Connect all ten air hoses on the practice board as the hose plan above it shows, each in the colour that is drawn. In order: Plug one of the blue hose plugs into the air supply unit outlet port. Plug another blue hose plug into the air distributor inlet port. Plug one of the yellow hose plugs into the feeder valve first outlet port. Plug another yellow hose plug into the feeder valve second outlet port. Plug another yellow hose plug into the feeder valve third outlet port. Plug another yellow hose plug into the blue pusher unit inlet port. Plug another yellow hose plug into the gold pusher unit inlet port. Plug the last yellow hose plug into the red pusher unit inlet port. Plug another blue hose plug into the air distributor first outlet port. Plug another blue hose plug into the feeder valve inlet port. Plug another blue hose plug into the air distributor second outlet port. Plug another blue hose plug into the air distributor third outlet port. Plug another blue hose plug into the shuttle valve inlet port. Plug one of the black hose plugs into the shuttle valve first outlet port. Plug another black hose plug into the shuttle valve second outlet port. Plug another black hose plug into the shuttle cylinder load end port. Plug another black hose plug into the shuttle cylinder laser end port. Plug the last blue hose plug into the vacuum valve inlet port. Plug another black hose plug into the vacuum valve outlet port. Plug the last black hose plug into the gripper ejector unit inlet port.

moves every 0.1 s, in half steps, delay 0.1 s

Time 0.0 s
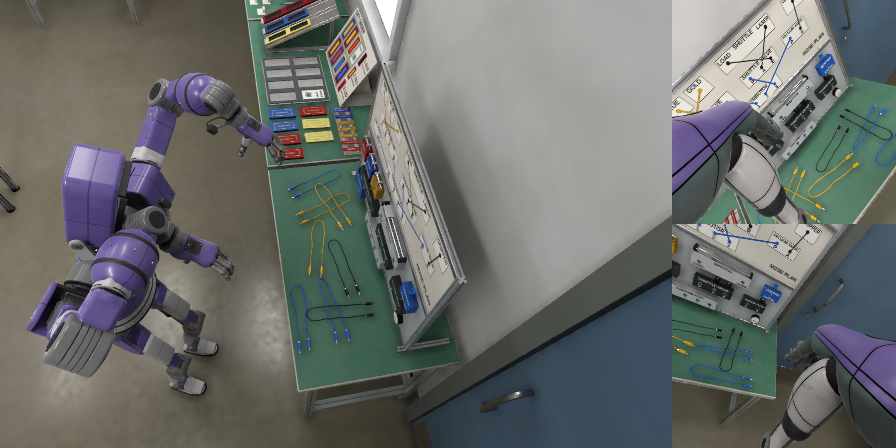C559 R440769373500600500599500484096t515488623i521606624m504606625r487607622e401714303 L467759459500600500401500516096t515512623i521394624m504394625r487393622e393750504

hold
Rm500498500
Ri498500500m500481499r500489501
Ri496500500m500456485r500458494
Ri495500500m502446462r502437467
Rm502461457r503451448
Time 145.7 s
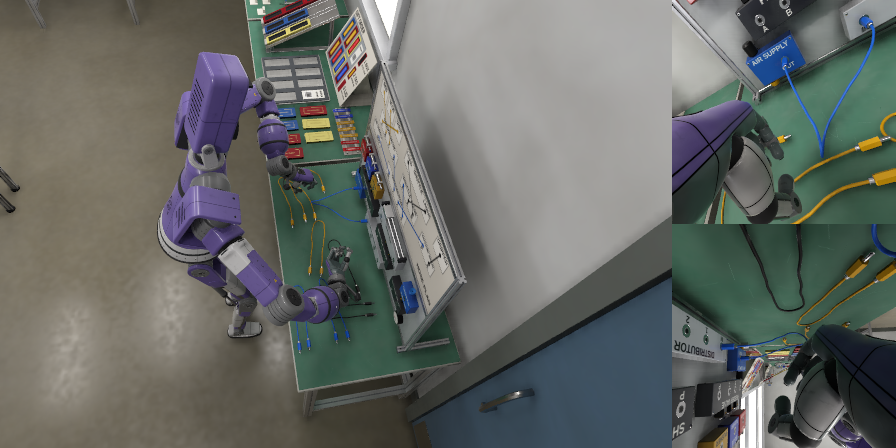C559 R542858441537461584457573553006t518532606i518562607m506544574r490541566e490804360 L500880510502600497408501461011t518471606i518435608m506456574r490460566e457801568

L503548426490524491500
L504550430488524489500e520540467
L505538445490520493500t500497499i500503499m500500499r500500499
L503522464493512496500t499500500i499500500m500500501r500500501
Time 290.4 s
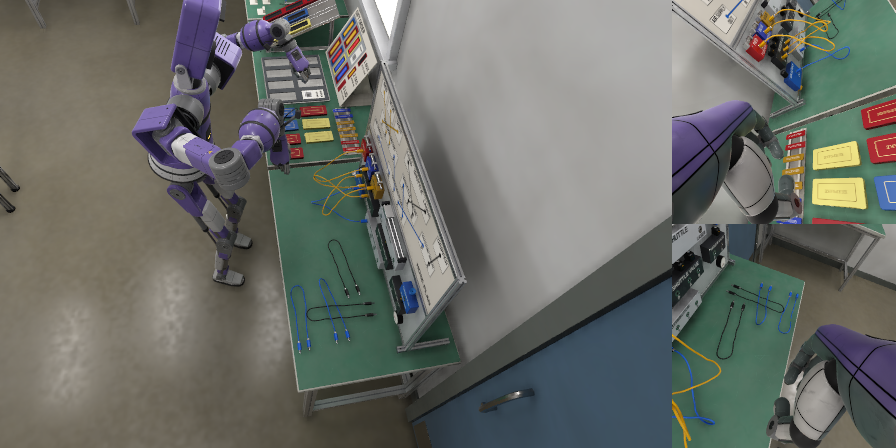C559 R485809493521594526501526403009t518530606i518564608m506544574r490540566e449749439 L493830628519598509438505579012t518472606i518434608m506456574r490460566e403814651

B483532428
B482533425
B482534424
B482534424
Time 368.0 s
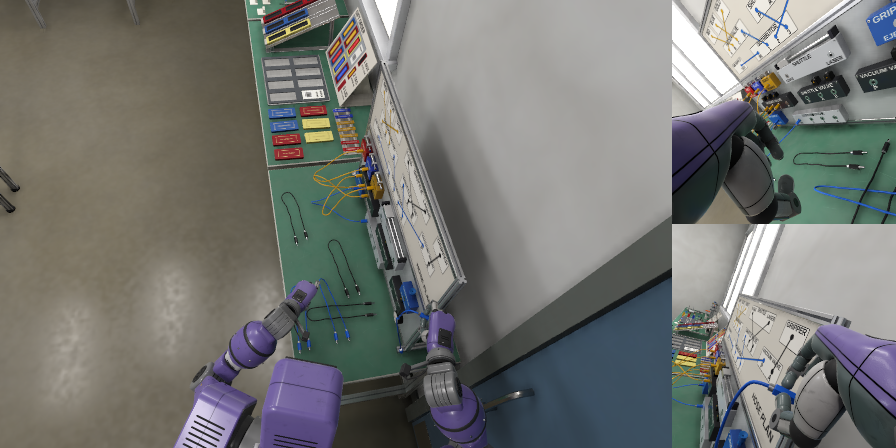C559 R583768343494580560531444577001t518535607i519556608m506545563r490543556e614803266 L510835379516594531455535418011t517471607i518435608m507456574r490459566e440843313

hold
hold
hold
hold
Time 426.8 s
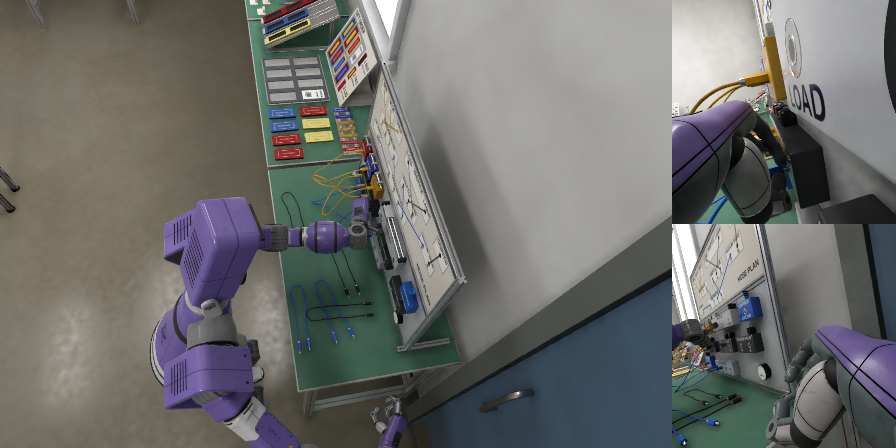C559 R569865305474550582572453551012t518528606i518566608m506543574r490540566e507814259 L565856483537577552521548415002t512467606i519444608m506455563r489457556e477832431

Lt504505501i499491500m500501506r500501505
Lt505503501i499492500r501503507
Lt503499501m500500506r501502507
Lt502497500m500500506
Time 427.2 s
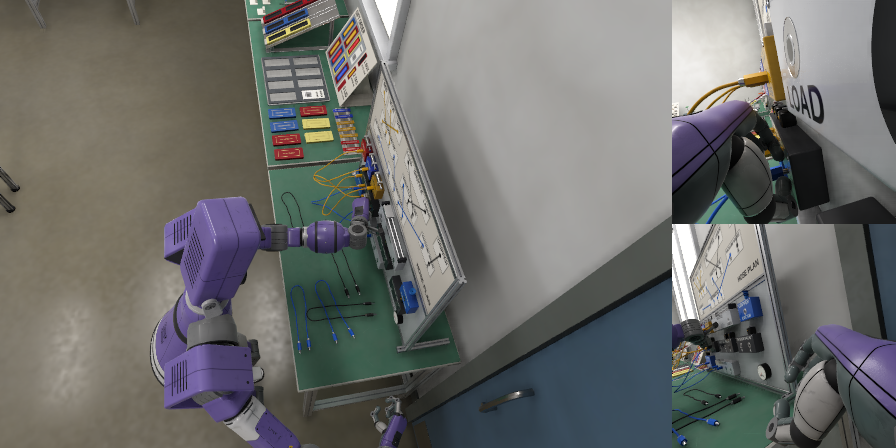C559 R570865305474550582572453551012t518528606i518566608m506543574r490540566e507814259 L565856483537577552521548415011t515472606i518435608m506456568r490459562e477832431

Lt502499500m500500505r500500503
Lt503495498i501506498m500500502r500500501
Lt503492496i502510496m500500497r500500497
Lt503490496i502511496r500500497
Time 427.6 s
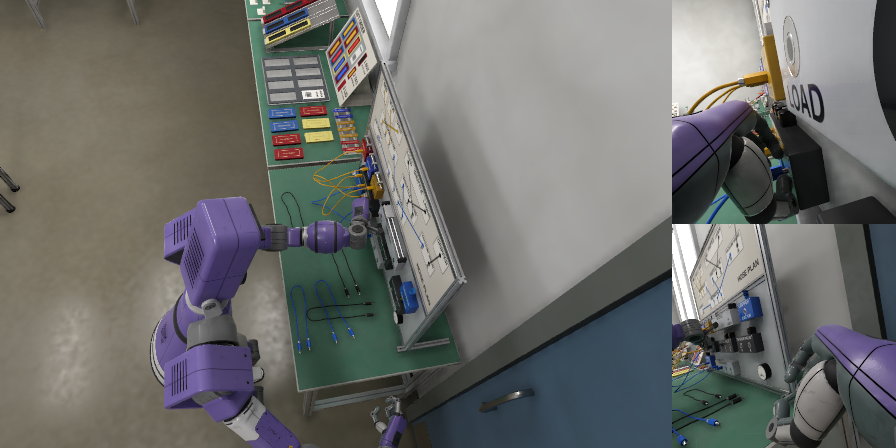C559 R570865305474550582572453551012t518528606i518566608m506543574r490540566e507814259 L565857483537577552520548414007t516468605i518437607m506456573r490460565e477832431

Lm500500497r500500497
Lt502494498i500503499m500500497r500500497
L501500501t501499500i499499501m500500497
Lt501500500i499498501m500500497r500500497
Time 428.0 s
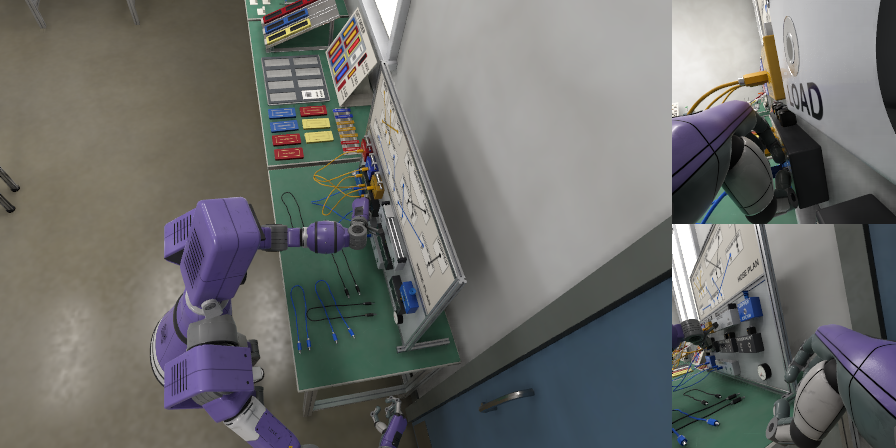C559 R570865305474550582572453551012t518528606i518566608m506543574r490540566e507814259 L565857483537577552520548414002t517466605i519442605m506456568r490460561e477832431

Lt501501500i499497501m500499498r500499498
Lt501503501i499496502m500500501r500499500
Lm500500503r500500503
L499502501m500500504r500500504
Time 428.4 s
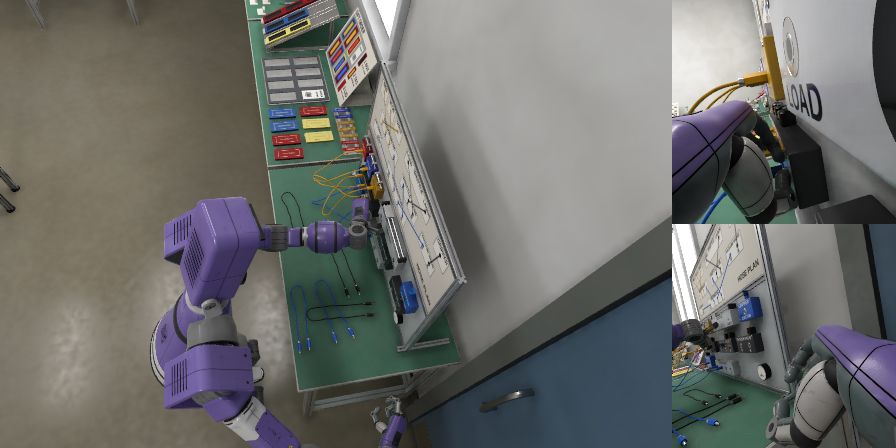C559 R570865305474550582572453551012t518528606i518566608m506543574r490540566e507814259 L565856483537577552521548415005t516467605i518439607m506456566r490459559e477832431

L496502499m500500504r500501504
L491504498t501500501i500501500
L489504498i500501500m500501503r500500503
L487504496i500500499m500500502
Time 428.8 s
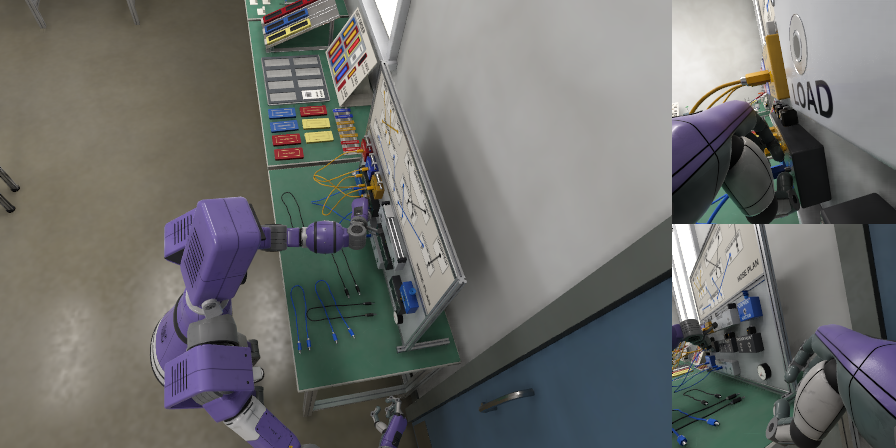C559 R570865305474550582572453551012t518528606i518566608m506543574r490540566e507814259 L564857483537577552520548414007t517469606i518437608m506456571r490460563e476832431

L487504496m500500502r500500502
L489504498
L490504499
L491504498i500500501
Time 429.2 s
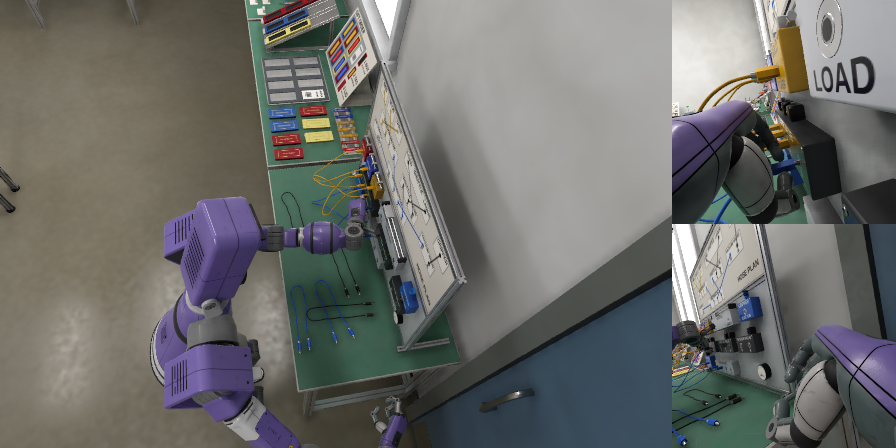C559 R570865305474550582572453551012t518528606i518566608m506543574r490540566e507814259 L562858482537577552520548414006t517468606i518437607m506457574r490460566e473834431

L493504499
hold
hold
L501500499
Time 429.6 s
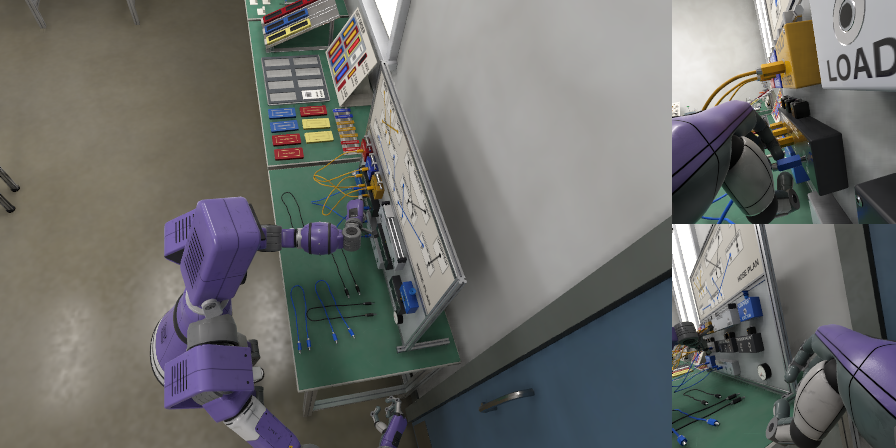C559 R570865305474550582572453551012t518528606i518566608m506543574r490540566e507814259 L560858482537577552520548414006t517468606i518437608m506457574r490460566e472835432

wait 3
L500496503
L500494503
hold
hold
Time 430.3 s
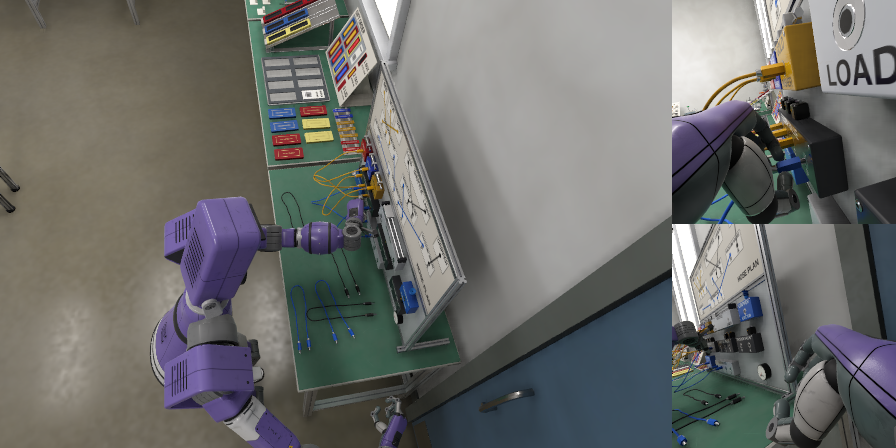C559 R570865305474550582572453551012t518528606i518566608m506543574r490540566e507814259 L560858482537577552520548414006t517468606i518437608m506457574r490460566e472834432

hold
Lt500495500i501506500
hold
Lt500499500i500506500
Lt500500499i500502499
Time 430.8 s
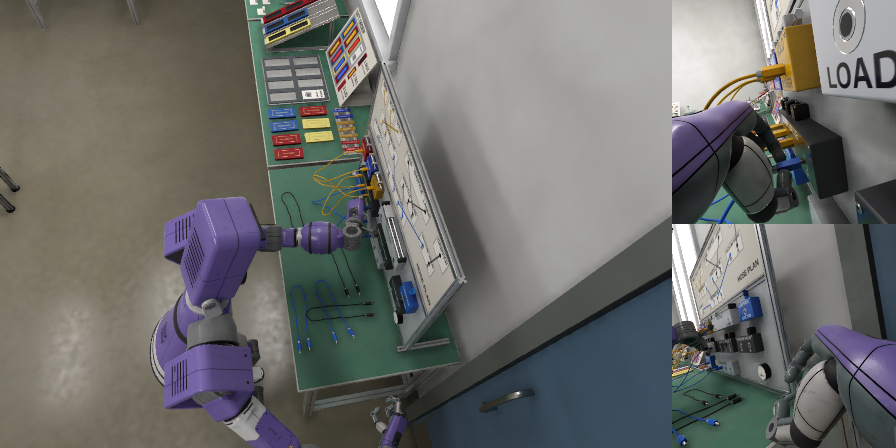C559 R570865305474550582572453551012t518528606i518566608m506543574r490540566e507814259 L560858482537577552520548414002t517466607i518441609m506457574r490460566e472834432

Lt501496497i501506496m500500498r500500498
Lt501491495i502509494m500500497r500500497
Lt501490494i502509494m500500497r500500497
Lt501489495i502510495m500500497r500500497
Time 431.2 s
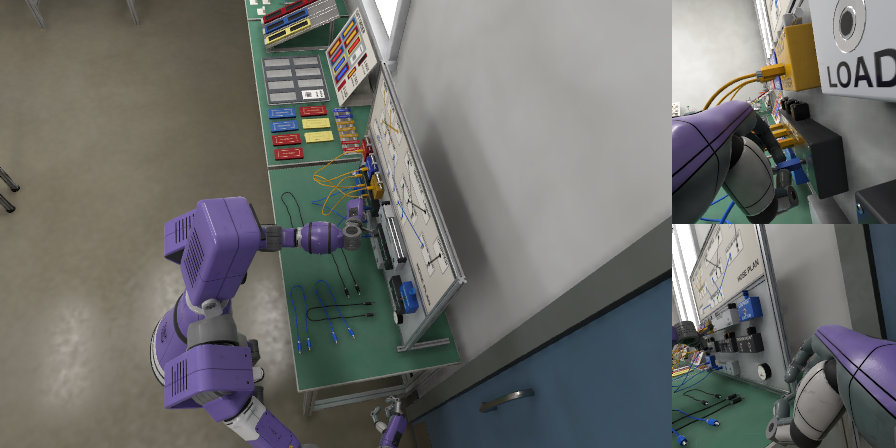C559 R570865305474550582572453551012t518528606i518566608m506543574r490540566e507814259 L560858482537577552520548414001t518466606i519443607m506457571r490460564e472834432

Lm500500497r500500497
Lm500500497r500500497
Lm500500497r500500497
hold
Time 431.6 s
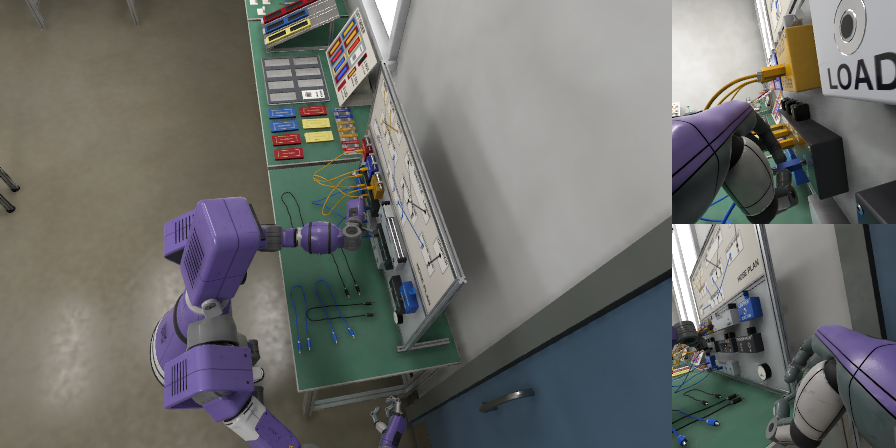C559 R570865305474550582572453551012t518528606i518566608m506543574r490540566e507814259 L560858482537577552521548414000t518465606i519444607m506457568r490460560e472834432

Lm500500497r500499497
hold
hold
L501500501t502484490i503514491m500499499r499498499
L503498500t503478485i504520486
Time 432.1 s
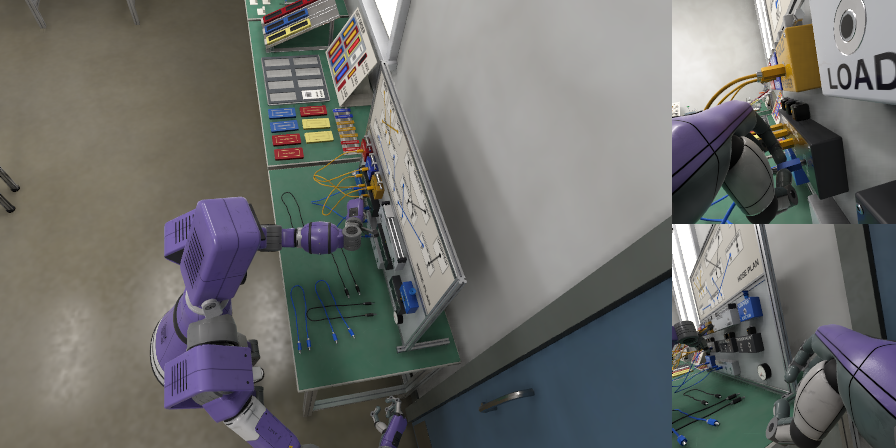C559 R570865305474550582572453551012t518528606i518566608m506543574r490540566e507814259 L560858482537577552521548414000t518465606i519444607m506457564r490459557e472834432

Lt504477485m500499499
L504496501t504476484i505521485m500499499
L507496501
L509498502
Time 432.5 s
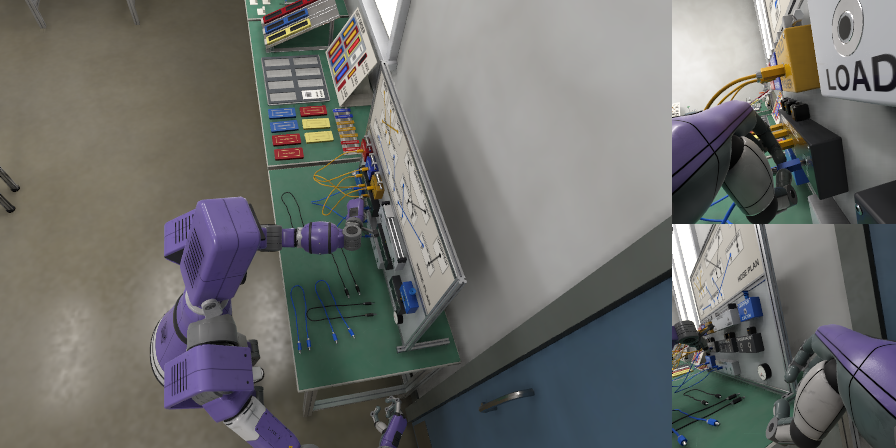C559 R569865305474550582572453551012t518528606i518566608m506543574r490540566e507814259 L560857482536577552520548414000t517465606i519444608m506455563r489457556e472834432

L510498501
L513498501
L514498502
L514498502
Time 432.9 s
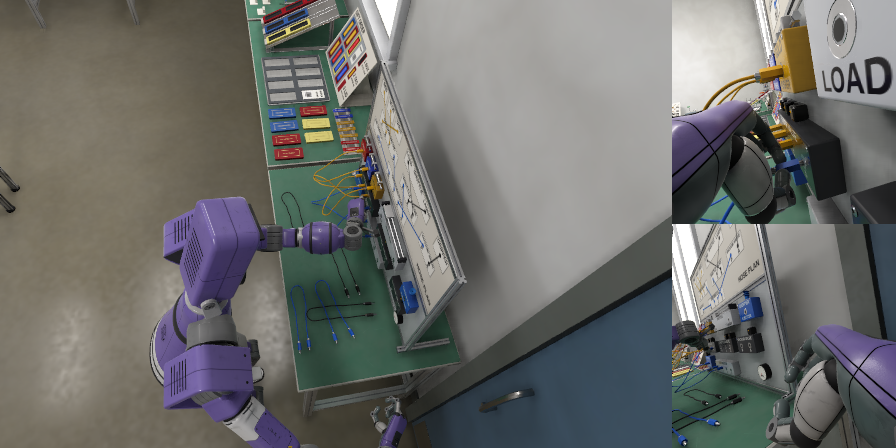C559 R569865305474550582572453551012t518528606i518566608m506543574r490540566e507814259 L561857482536577552521548415000t516464606i519443608m506455563r489457556e473834431

L516498504
L517498502
hold
hold
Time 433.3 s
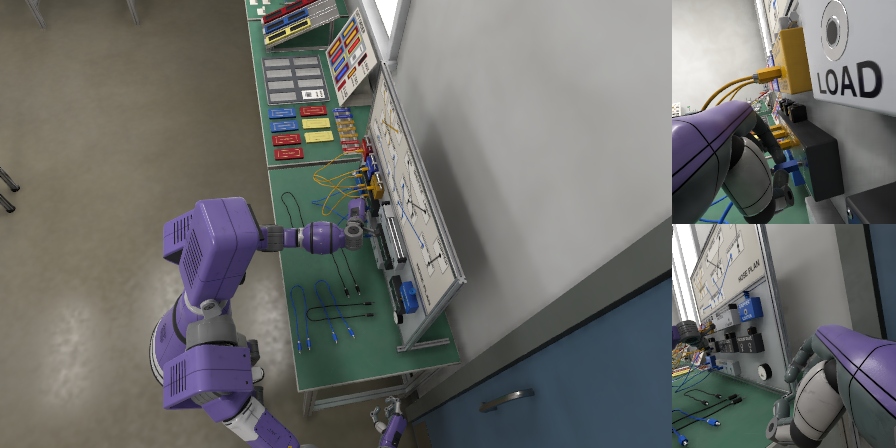C559 R569865305474550582572453551012t518528606i518566608m506543574r490540566e507814259 L561857482536577552521548415000t514464606i518443608m506455563r489457556e474834431

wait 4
L517498502
L520498502
L520498502
L520500502
L519500503
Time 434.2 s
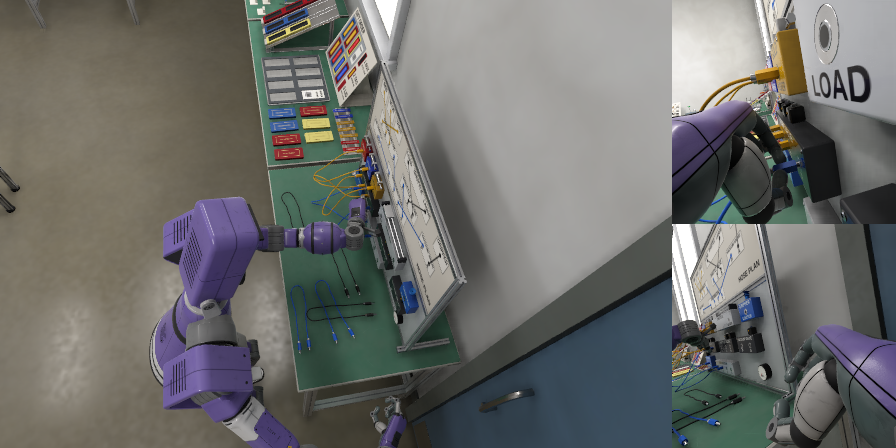C559 R569865305474550582572453551012t518528606i518566608m506543574r490540566e507814259 L562857482536577552521548415000t514464606i518443608m506455563r489457556e475833431

hold
hold
hold
hold
